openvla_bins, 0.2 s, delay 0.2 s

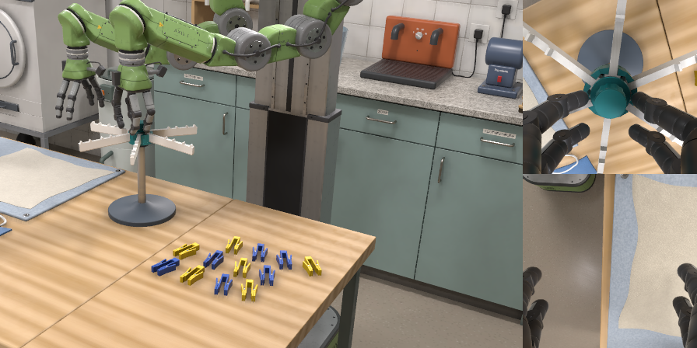R -524 -191 1913, -4 92 38, -40 33 -85, 126, tips 18 -74 147, 18 74 147, -18 74 147, -18 -74 147. L -305 -118 1576, -5 92 38, 61 33 -72, 41, tips 18 28 147, 18 -29 146, -18 -28 147, -18 28 146. Base. Camera 741, 5 -92 -38

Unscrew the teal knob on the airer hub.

128 128 128 128 128 128 255 128 128 128 128 128 128 128 128 128 128 128 128 128 126 134 124 210 161 83 128 128 128 128 128 128 128 128 128 128 128 128 128 128 128
